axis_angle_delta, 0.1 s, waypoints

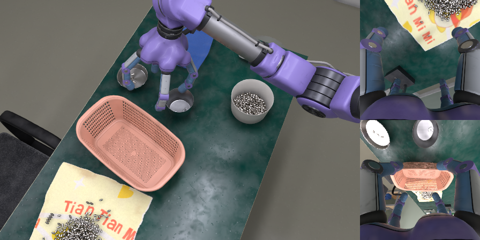R 673 -421 218, 15 25 -95, -36 91 18, 120, tips 0 -70 179, 69 0 179, 0 70 179, -70 0 179. L 736 258 142, 0 0 -100, 0 -100 0, 195, tips 0 110 179, 110 0 179, 0 -110 179, -110 0 179. Camera 470 83 1044, 13 -45 -89, -97 -25 -1

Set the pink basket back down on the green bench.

right position: -0.1 -0.4 0.8; rotation: 0.51 -0.66 0.55 0.3; gripper: 11.9; thumb: 0.0 0.0 0.0; index: 0.1 0.0 0.0; middle: 0.0 0.0 0.0; ring: 0.0 0.0 0.0
left position: 0.0 0.0 0.0
